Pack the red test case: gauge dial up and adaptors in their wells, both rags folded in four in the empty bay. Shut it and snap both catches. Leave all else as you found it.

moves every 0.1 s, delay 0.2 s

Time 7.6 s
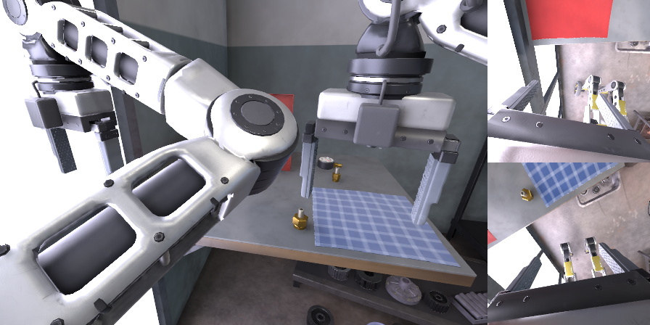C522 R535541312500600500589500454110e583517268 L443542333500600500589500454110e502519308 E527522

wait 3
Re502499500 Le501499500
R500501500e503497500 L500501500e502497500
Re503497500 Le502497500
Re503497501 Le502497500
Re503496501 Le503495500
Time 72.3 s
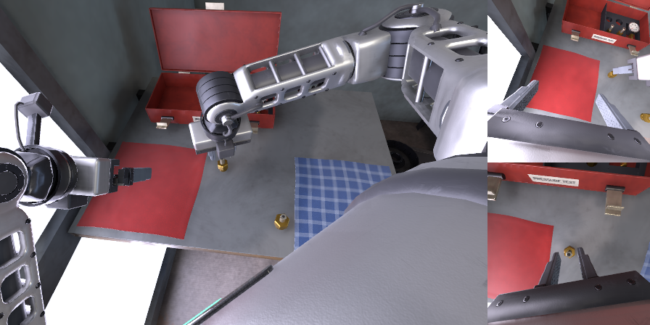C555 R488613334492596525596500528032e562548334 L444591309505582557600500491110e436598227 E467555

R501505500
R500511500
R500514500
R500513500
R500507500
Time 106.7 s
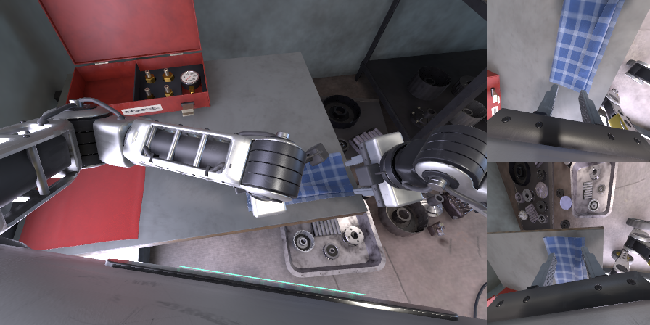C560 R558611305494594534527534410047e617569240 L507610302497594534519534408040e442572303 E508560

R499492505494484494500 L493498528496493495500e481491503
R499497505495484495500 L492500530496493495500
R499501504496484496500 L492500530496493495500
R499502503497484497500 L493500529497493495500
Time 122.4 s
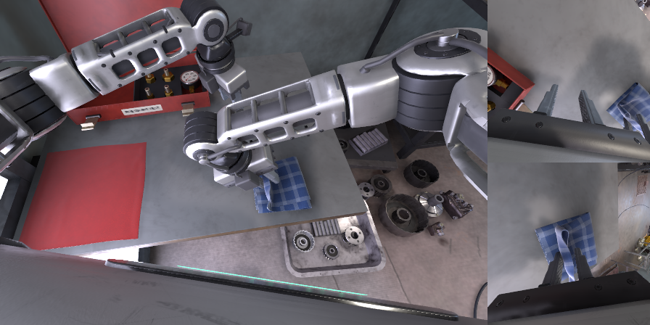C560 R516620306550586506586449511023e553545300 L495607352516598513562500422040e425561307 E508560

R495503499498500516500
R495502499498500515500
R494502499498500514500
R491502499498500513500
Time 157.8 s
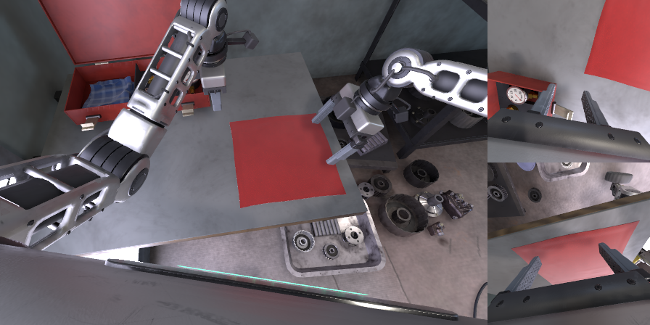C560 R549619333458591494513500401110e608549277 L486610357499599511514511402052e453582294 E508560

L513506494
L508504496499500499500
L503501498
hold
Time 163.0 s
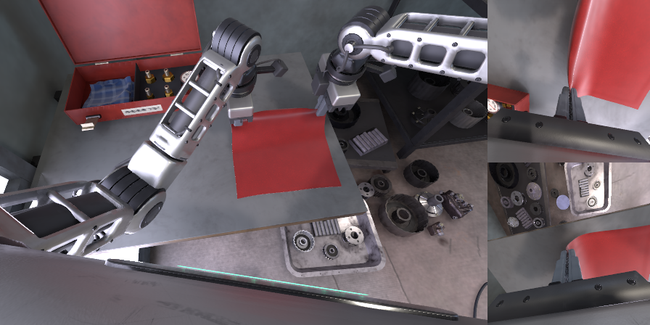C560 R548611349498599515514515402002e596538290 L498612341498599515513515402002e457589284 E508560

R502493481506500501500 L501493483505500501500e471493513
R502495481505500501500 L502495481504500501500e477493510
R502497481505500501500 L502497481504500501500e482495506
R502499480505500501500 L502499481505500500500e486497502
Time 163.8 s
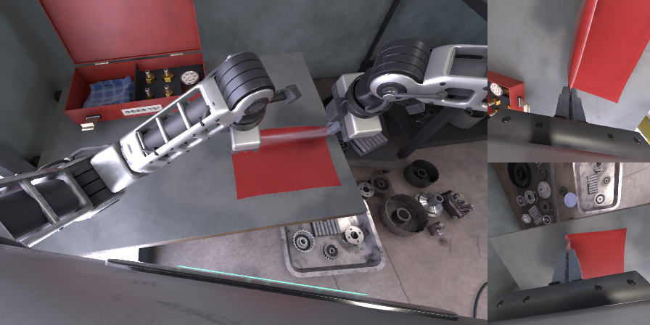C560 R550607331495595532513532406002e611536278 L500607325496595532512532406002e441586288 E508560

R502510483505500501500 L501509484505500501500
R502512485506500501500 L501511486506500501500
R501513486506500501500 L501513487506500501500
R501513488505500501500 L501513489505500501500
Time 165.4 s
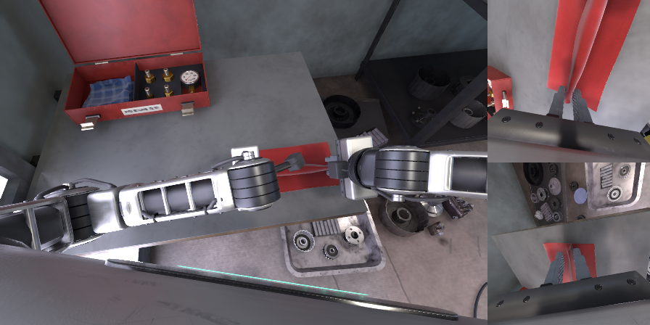C560 R551621317492587549512550414030e618546266 L501621312493587549511550414029e436592279 E508560

R501501499485500497500 L500502499484500498500
R501503498484500498500 L500503498484500498500
R500504498484500498500 L501503497485499497500
R500504498485500498500 L501504497485499497500
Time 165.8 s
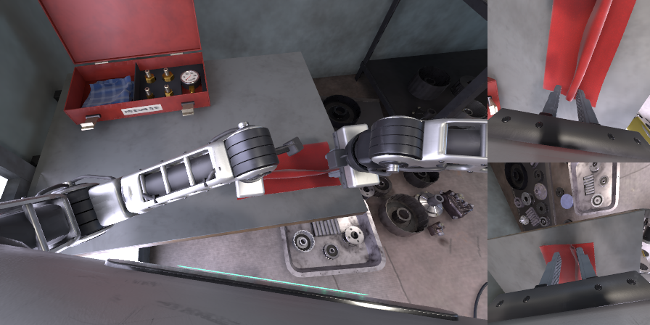C560 R552621317496595532513533406030e616543270 L501621312495595532512532406029e437592279 E508560

R501504496486500498500 L500505496486500498500
R501503495488500498500 L501505495488500499500
R501503494491500499500 L502504493491500499500e501498502
R501503492493500499500 L502503491493500499500e498497503
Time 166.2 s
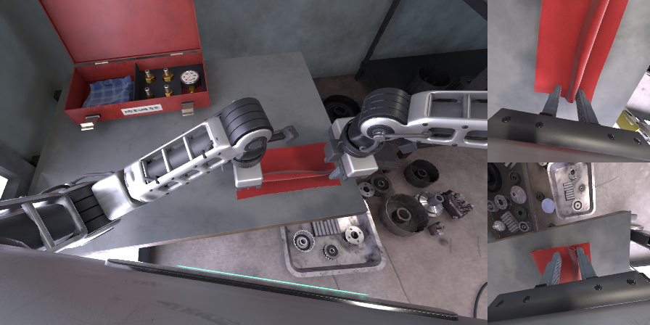C560 R552623315499599510513511401030e611541276 L501623310498599510513510401029e439592280 E508560

R502503489495500499500 L501502489496500499500e497498502
R502501486497500499500 L502501487497500499500e497499501
R503500485 L503500486e496498502
R503500485 L502500486e495496505
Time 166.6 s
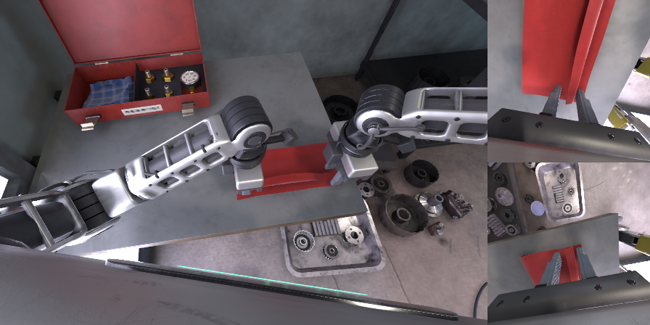C560 R553624311500600501513501401030e610541278 L502624305500600501513501401029e439592280 E508560

R502501485 L502500485e494496506
R502500485 L502500485e495496506
R502500486 L502499486e497497504
R501499488 L501498488501500500500e498498503
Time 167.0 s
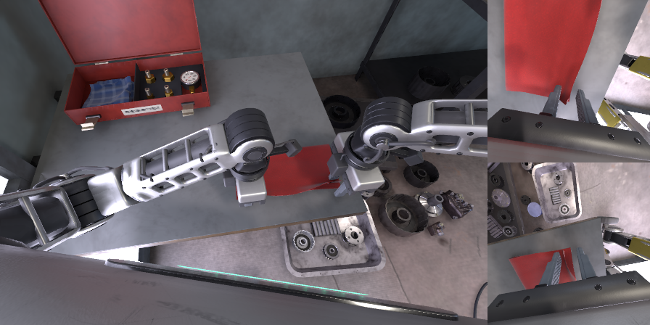C560 R554624305501600501513500401030e613541275 L503624299500600500513500401029e437590282 E508560

R502496490503500501500 L501495490504500501500e500497504
R502491493508500501500 L502491493507500501500e502496507
R501487496512500502500 L502487496511500502500e503493511
R500484499514500502500 L500484499514500502500e505490515
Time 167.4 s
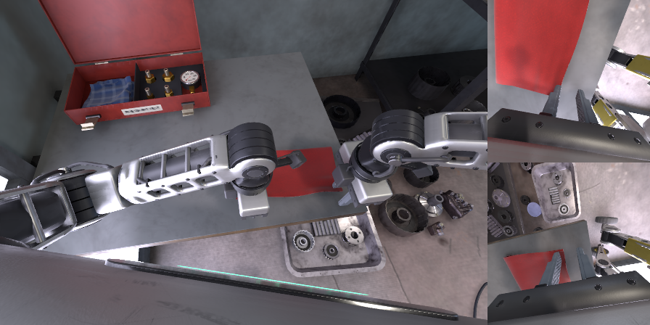C560 R555623299500600504513504401030e615541271 L504622294499600504514504401029e436589284 E508560

R499483502515500502500 L500482502515500502500e506487518
R499484503514500502500 L499484503514500503500e508480525
R499490502509500502500 L499490502509500502500e505483520
L499497501e501493508
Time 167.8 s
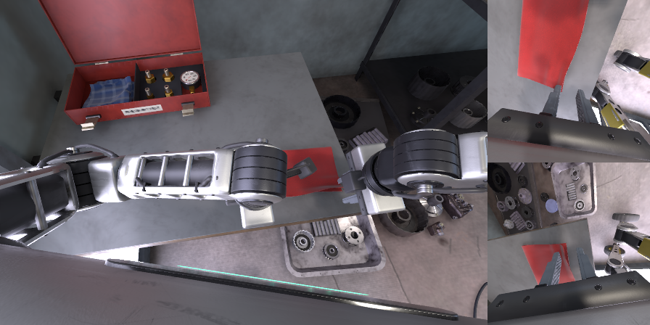C560 R554616299497597526513526404030e620539264 L504615294496597525513526404029e438585290 E508560

hold
hold
R499499506498493498512 L497498514501500500500e494488511
R499498512497486496500 L494497528503499500500e488475521
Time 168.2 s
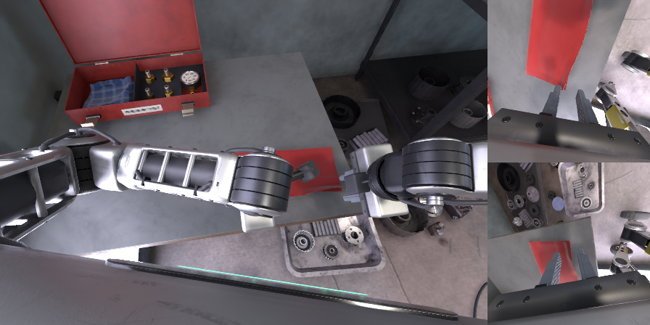C560 R554614300496595531512531406030e622539262 L504614294495595531513531406029e439580295 E508560

R499498514496485495500 L492497534503498500500e487470523
R500498513496485495500 L493497533502498499500e487471520
R500498512496485495500 L494496532503498499500e488478513
R499499511496484495500 L493495532503497499500
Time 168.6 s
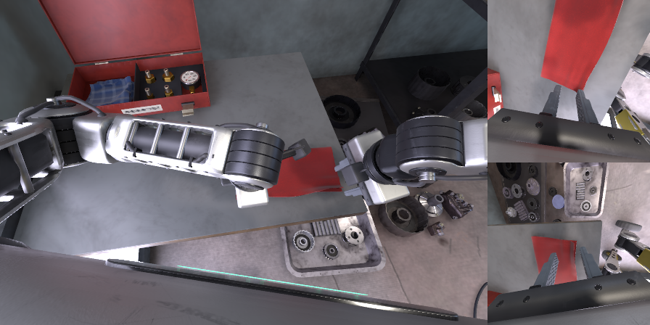C560 R554613305496597524535524409042e619536267 L501612308495594534515535407029e434568305 E508560

R499500509497484497500 L489496532502495498500
R499501507497484498500e496493507 L486497532501492497500
R499502506497484498500e496493507 L485497531501491497500
R499502506497484498500e496496506 L484498531501491496500
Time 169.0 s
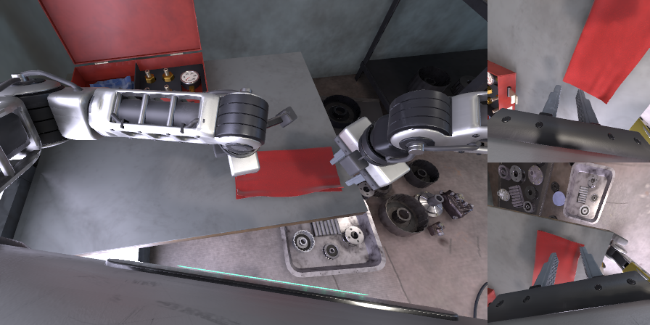C560 R554613309496598519555518418042e617534270 L497611320495593537522537410029e429564306 E508560

R499503505497484499500e495497506 L484498531501491496500
R499503505497484499500 L484497531500490496500
R500502506497484499500 L484496531500490496500
R499501506497484498500 L484496531501491497500
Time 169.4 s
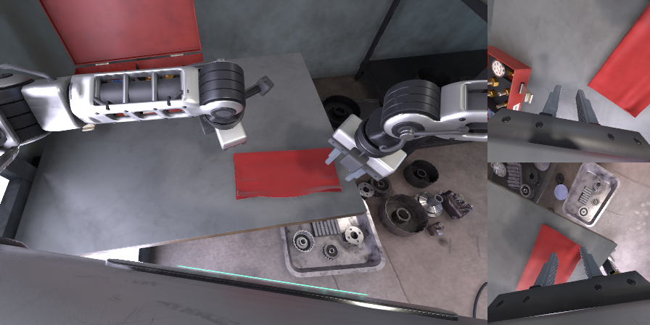C560 R553615312495599512576512436042e615532274 L489610336495593536539536415029e421561305 E508560

R498501505498484498500 L483496527501491496500
R499502505498485499500 L481495523501490496500e489500496
R499502505497485499500 L479495521501489496500e489501495
R500502505497484498500 L480495520501489496500
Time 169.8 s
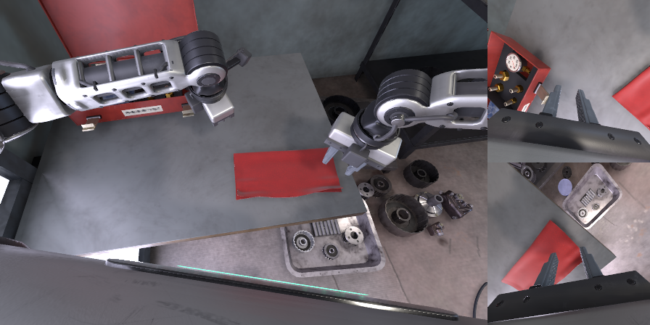C560 R553616314494600507589508456042e612531277 L481608348495593537553534422029e417559304 E508560

R500502505497484498500 L480495521501490496500
R500503505497484499500 L480495521501490496500
R499505504498484499500 L479494521501490496500
R499508503500484499500 L481494520501490496500
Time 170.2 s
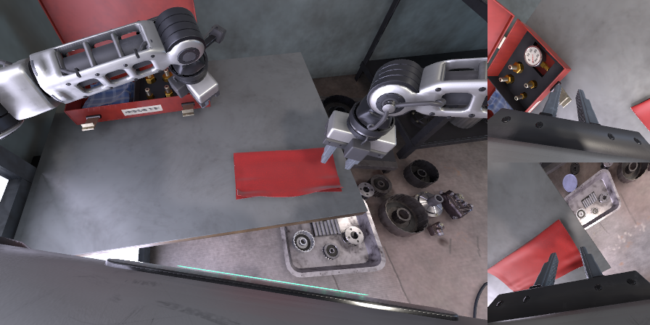C560 R552616316496600502597505476042e610531279 L474606356494593537565531431029e413558303 E508560

R500509502500484500500 L488496512
R500508502500486500500
R500505501500492500500
R500502500500497500500
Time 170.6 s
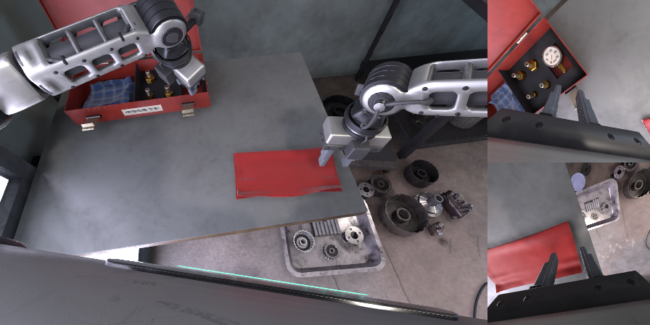C560 R552620318496600500600504500042e608532281 L467604363495593537574529439029e411557302 E508560

R500500500 L500500500500499500500
hold
hold
R500506500
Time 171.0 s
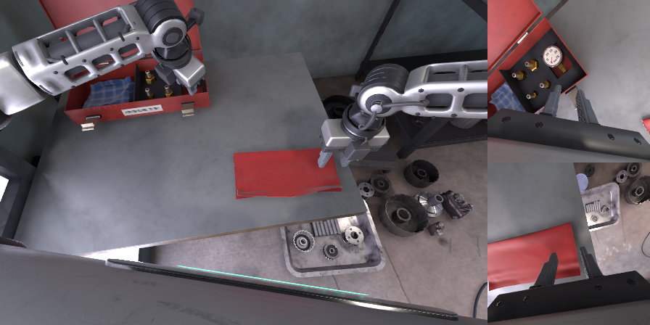C560 R552621318496600500600504505042e608533282 L467604363494593537574529439029e411557302 E508560

R500513501501501501500e497504502
R500512500
R499506500
R500505500
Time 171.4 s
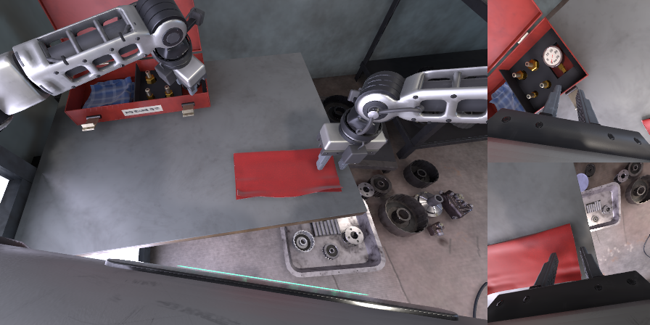C560 R552624318495600500600505504042e607534282 L467604363494593537574529439029e411557302 E508560

R500504500
hold
hold
R500503500500500500460
R500503500500500500460
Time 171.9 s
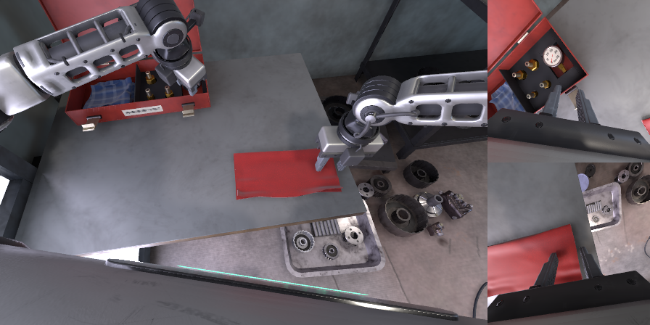C560 R552626318496600501600504504042e607535283 L467604363494593537574529439029e411557302 E508560

R501503499499500500490
R501504498499500500495
R501503499500500500500
hold
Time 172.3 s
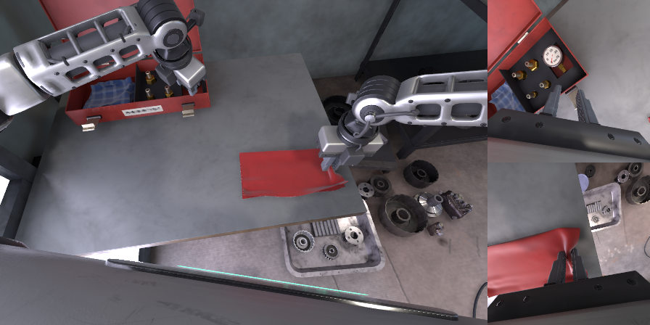C560 R552626318496600500600504505012e606535283 L467604363494593537574529439029e411557302 E508560

hold
hold
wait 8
R500493499499500496500
R498483500499499493500
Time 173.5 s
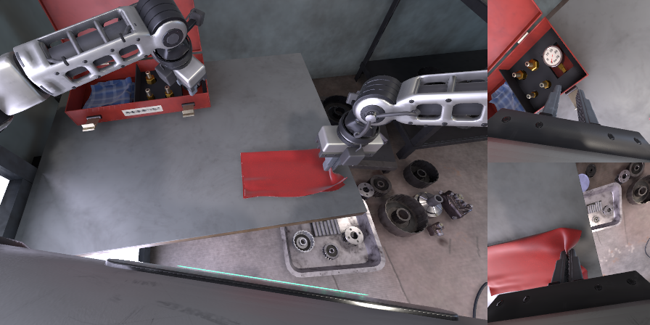C560 R552626318495600501600505505003e607535283 L467604363494593537574529439029e411557302 E508560

R494479501500499493500
R492480500500500493500
R491482500500500492500
R488483499500499492500
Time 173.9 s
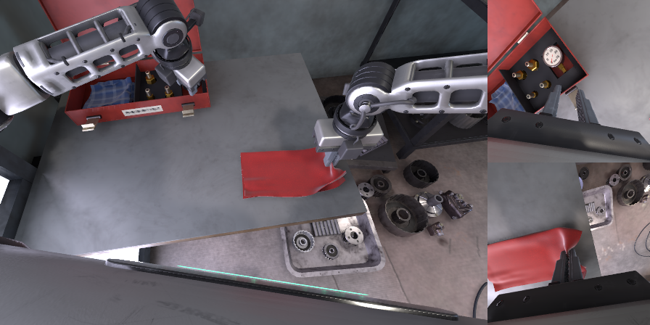C560 R550619318504600500600496505003e604532285 L467604363494593537574529439029e411557302 E508560

R485484499501499493500
R484486499501500493500
R482488499500500493500
R481490499500499493500
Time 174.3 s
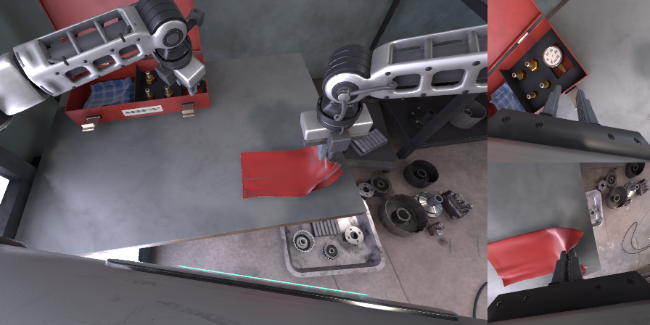C560 R545611318515599501599484506003e597527290 L467604363494593537574529439029e411557302 E508560

R480492499501499493500
R478494499501500493500
R477496499500500493500
R477498498500499493500
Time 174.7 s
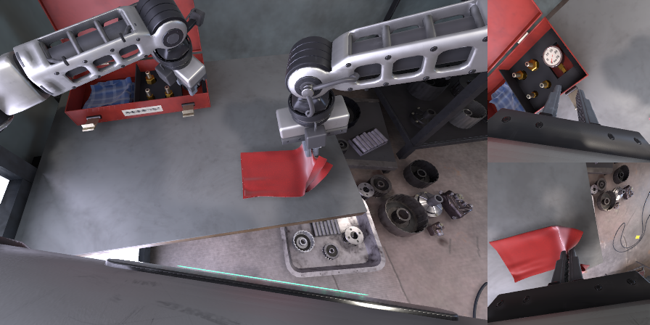C560 R536607317526597502596474507003e586525296 L467604363494593537574529439029e411557302 E508560

R478500498501499493500
R479502498501500493500
R479505498501500493500
R480507499500499493500
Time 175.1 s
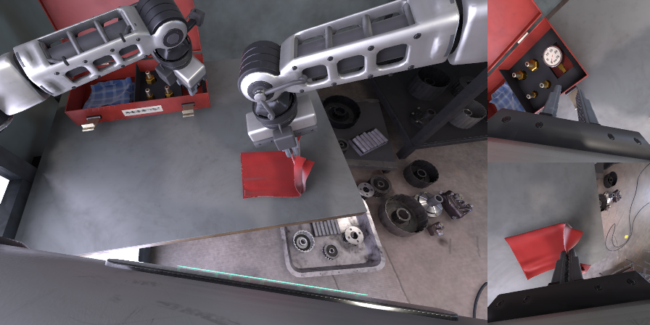C560 R525607316538593503592462507003e568526301 L467604363494593537574529439029e411557302 E508560

R482509499500499493500
R484510499501499493500
R485512498501499493500
R487514498501500493500
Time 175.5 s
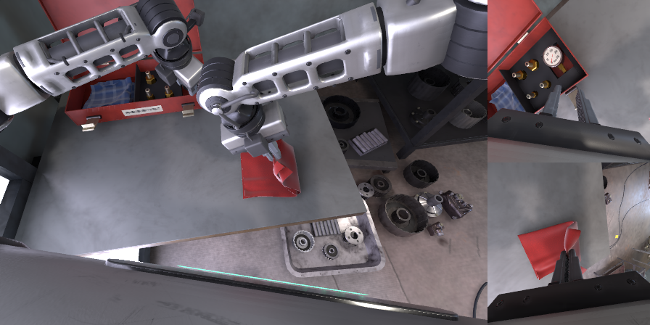C560 R516611316548588504587452508003e554531302 L467604363494593537574529439029e411557302 E508560

R489515499501500493500
R492515499501499494500
R494516499501499494500
R496515500501499494500e484521494
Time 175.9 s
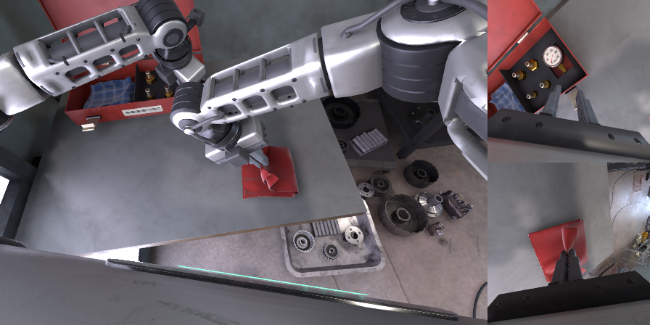C560 R512616315556583505583444507003e545535301 L467604363494593537574529439029e411557302 E508560

R498509501500499496500e492516496
R500503500
hold
hold
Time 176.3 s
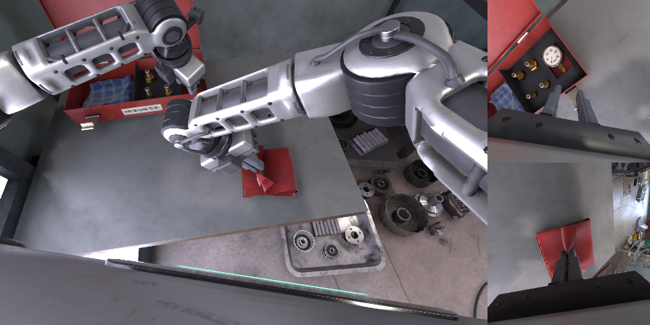C560 R510620315561579506578438508003e538542299 L467603363494593537574529439029e411557302 E508560

hold
R500499501501501500520
R500498501
R500500500500501506500
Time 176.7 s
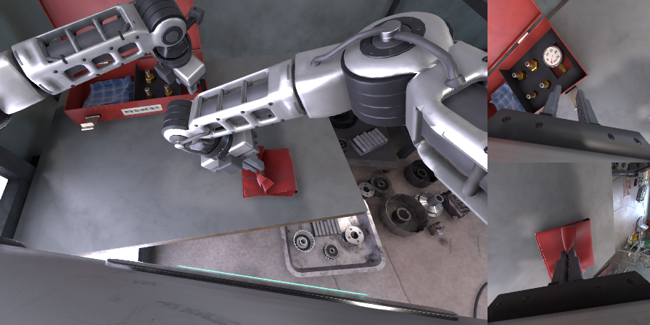C560 R511620315561579506578438508006e538542299 L467604363494593537574529439029e411557302 E508560

R499502499499500513500
R498502499498500516500 L501500500
R496503499498500516500
R496503499499500516500
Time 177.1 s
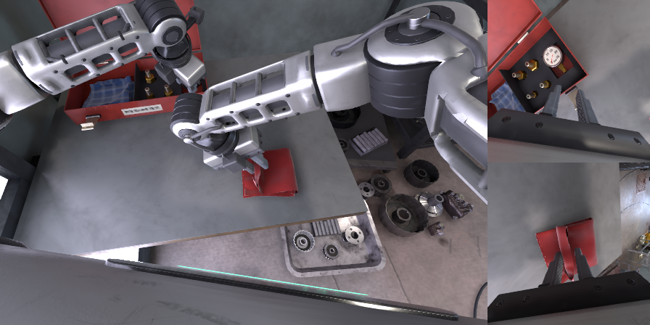C560 R510621315551586505586449507023e544540300 L467604363494593537574529439029e411557302 E508560

R496502499499500515500
R495502498498500515500
R494502496498500514500
R492502495499500512500
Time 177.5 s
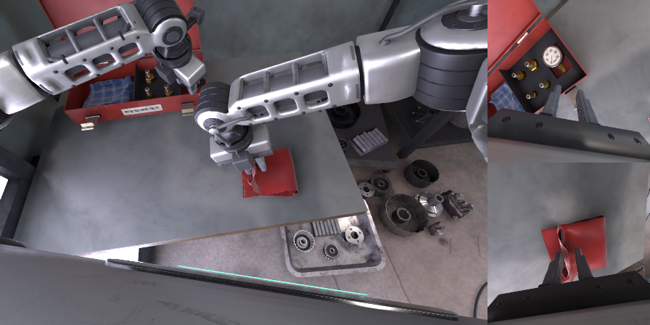C560 R508622314526597503596474508023e559539301 L467604363494593537574529439029e411557302 E508560

R490502495499500511500
R488502494499500509500
R487502492499500506500
R486501492500500503500
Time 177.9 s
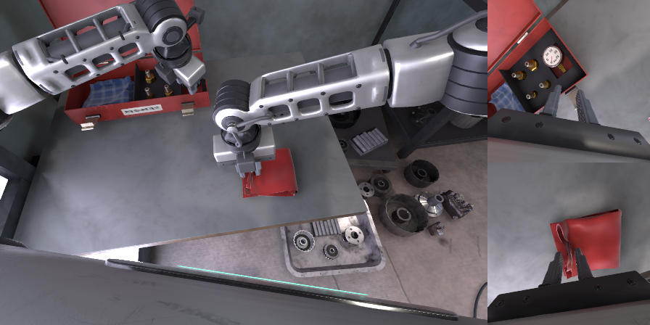C560 R504622312510600501599490509023e565541301 L467604363494593537574529439029e411557302 E508560

R487499492500500502500
R488498493500500502500
R489497495500500503500
R491491497499500504500
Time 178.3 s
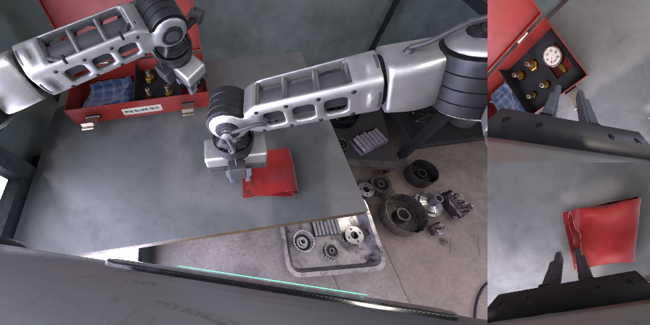C560 R498622309505600501599495508023e562542301 L467604363494593537574529439029e411557302 E508560

R495483498499500504500
R504475503
R511472507
R509481506
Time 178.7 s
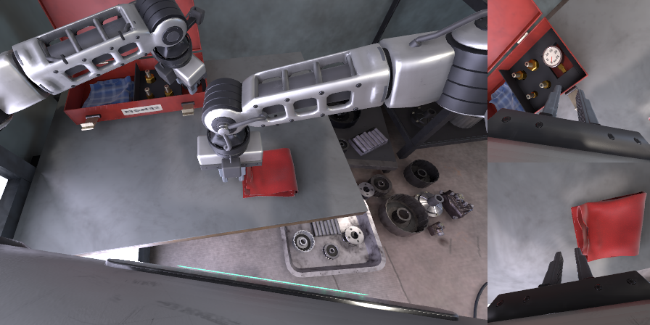C560 R496615308500600500600500509023e565539301 L467604363494593537574529439029e411557302 E508560

hold
hold
hold
R508499501 L500500500500500500516
R515497503
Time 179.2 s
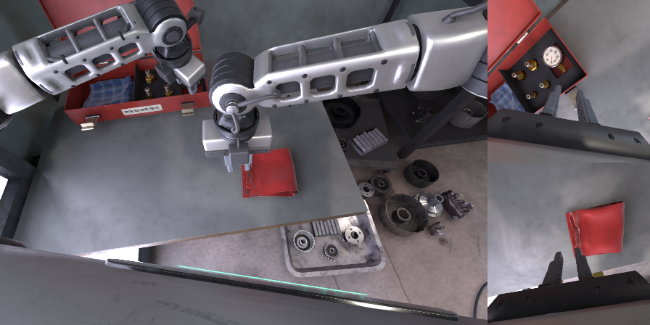C560 R499610310500600500600500509023e567536301 L467604363494593537574529439029e411557302 E508560

R516496505
R517497505 L502500499
R528497506 L511500493499497498500
R541497508500501500500 L522499486498493497500
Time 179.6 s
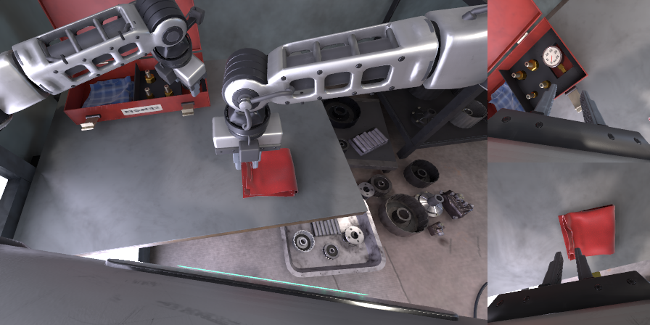C560 R503609311500600500600500509023e572535300 L467604363494593537574529439045e411557302 E508560

R548498509500502501500 L527499483497492497500
R548500509500502500500 L527501483497492496500
R547500509500502499500 L526503481496491496500
R547499508500502500500 L527504480496490497500
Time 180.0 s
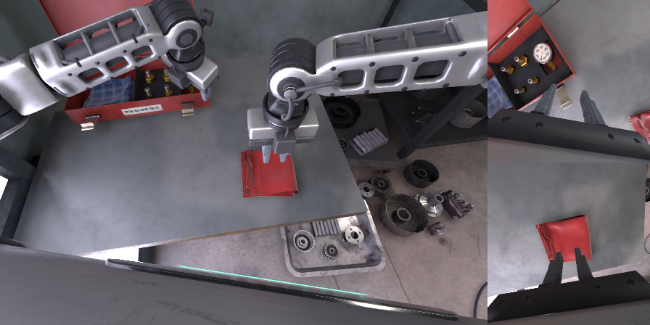C560 R520608314500600500600500507023e587532296 L475603358495594534580524445045e416559304 E508560

R547499509500502500500 L528505480495490497500
R548500510500503500500 L528506480495490497500e523506504
R548501510 L528506480495489497500
R547501509500502499500 L528505480495489497500
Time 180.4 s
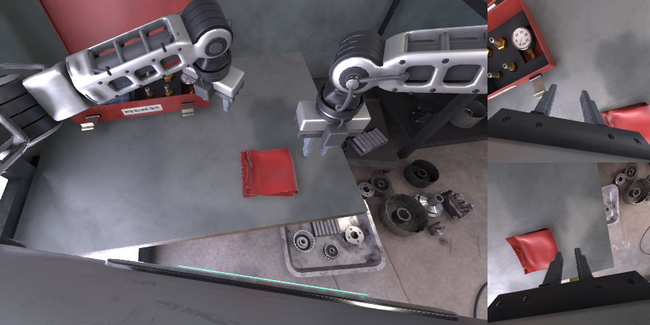C560 R544608319500600501600500504023e605530284 L489605348495596526589516458045e427564306 E508560

R546501509500502499500 L529505480495490497500
R546500509500502500500 L529505481495490497500
R546500508500502500500 L528505481495490497500
R543499507500502499500 L527505480495490497500
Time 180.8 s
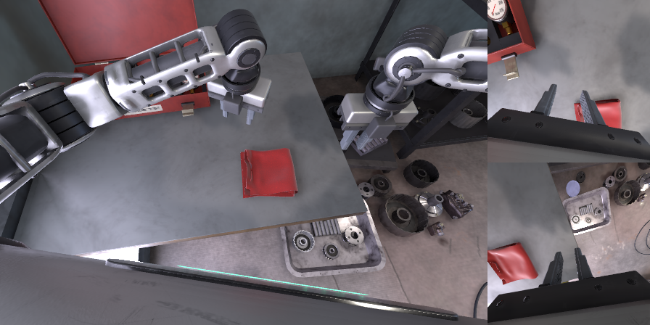C560 R565608323500600501600500500023e615530274 L502608339496598518596509472045e438568305 E508560

R527499505 L528505480496490497500
R509500502500501500500 L528505480496490498500
L522507480496492500500
L516509481496493501500
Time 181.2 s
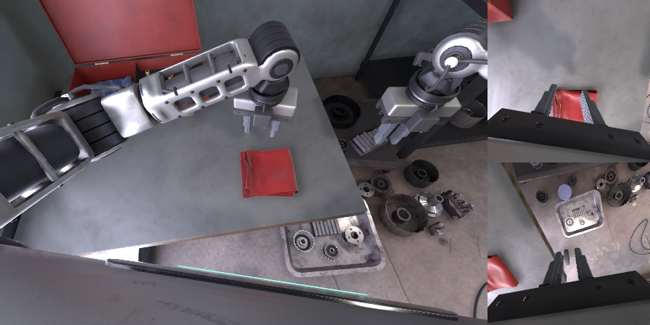C560 R579608325500600501600500498023e619530269 L514610330498599511599503487045e449572303 E508560

L514511481496493502500e514500498
L514511481496493503500e513496502
R500500500e499496502 L514510482497493503500e515499498
L512510483497494503500
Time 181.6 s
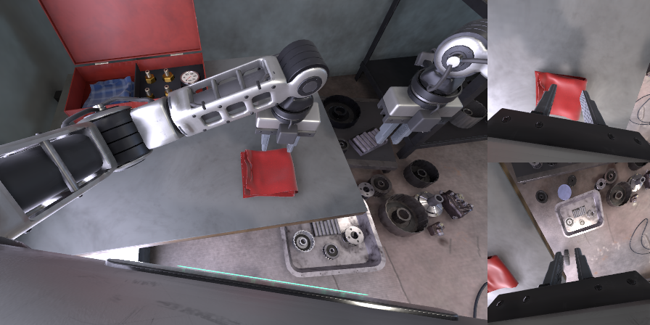C560 R579608325500600501600500498023e619530269 L521614323495600505600505497045e455573302 E508560

L507506489
L503502497499499500500
hold
L500500500
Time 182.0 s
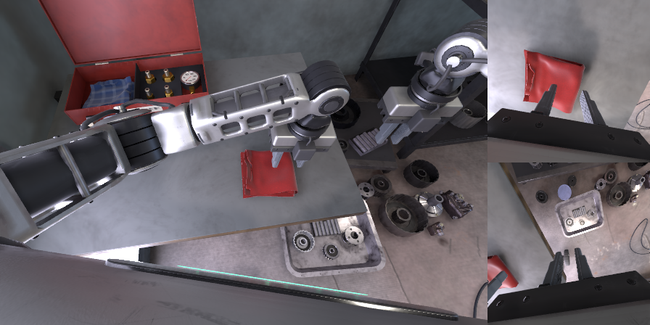C560 R579608325500600501600500498023e618529269 L526618316491600500599509505045e461573300 E508560

L500501500
L501508499
L502516499
L502515499
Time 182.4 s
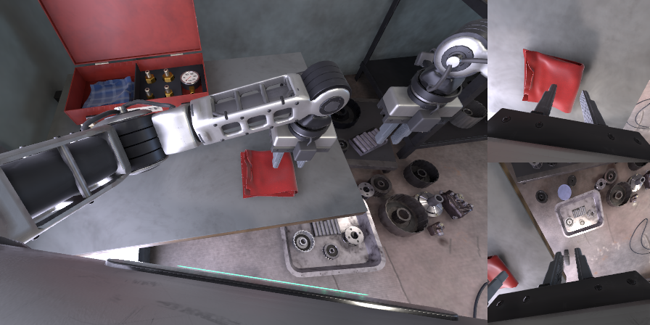C560 R579608325500600501600500498023e618529269 L526618316491600500599509506045e461573300 E508560

L501511500500499500500
L500508500
L500506500
hold
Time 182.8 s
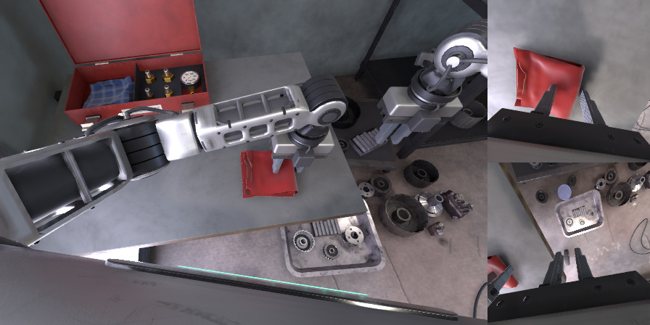C560 R579608325500600501600500498023e618529269 L526624316491600499599509506045e461575299 E508560

hold
hold
L500502500500500500460
L500502500500500500460
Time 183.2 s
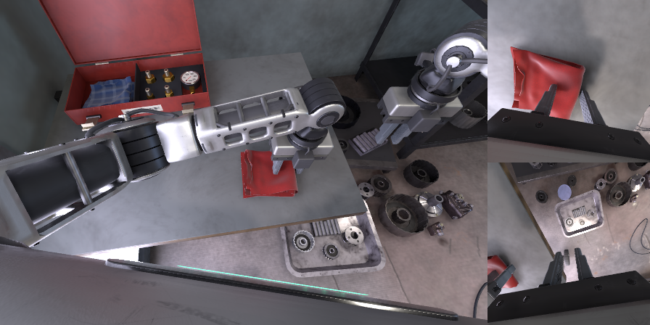C560 R579608325500600501600500498023e618529269 L527625316492600500599508506045e461575299 E508560

L499502501500500501490
L499503500500500501495
L499502500
hold
